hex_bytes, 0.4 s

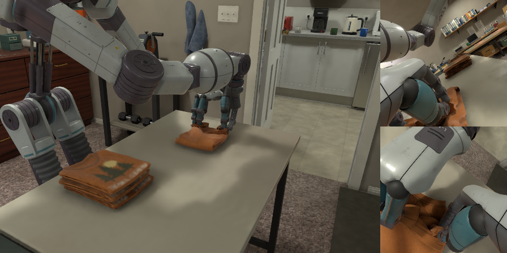R 142 463 1109, -25 83 -50, 37 56 74, 0, tips 21 52 151, 28 71 154, 6 65 152. L 39 463 1160, -25 83 -50, 37 56 74, 0, tips 22 -53 151, 30 -70 154, 6 -68 154. Base. Camera 515, 1 39 92, 100 -1 0

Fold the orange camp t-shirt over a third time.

8018467DB800800800EE87D56408AC81292686C7F88B883F7FC8427D9800800800ED87D09C48AA8016D38777F7740847800800800
